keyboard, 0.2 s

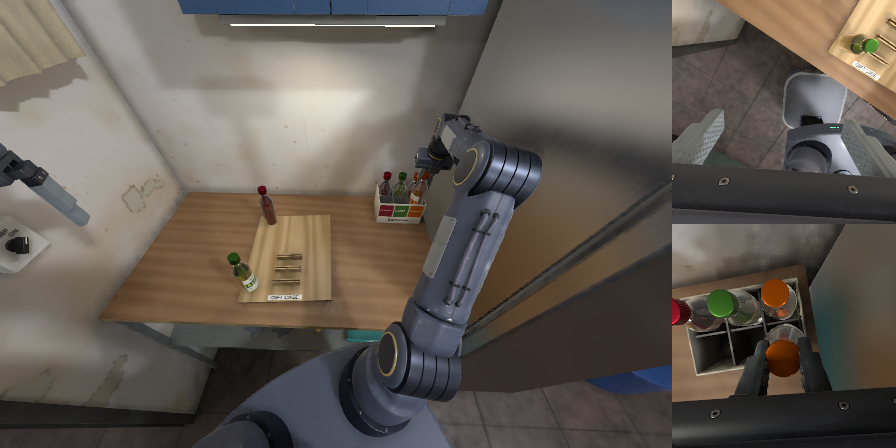R 319 486 665, 4 94 34, 99 0 -13, 25. L -425 232 198, 0 100 0, 91 0 42, 110. Base. Head -25 48. Camera 706, 0 75 67, 100 0 0

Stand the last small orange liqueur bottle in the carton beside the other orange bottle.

R> f19 s1 x25
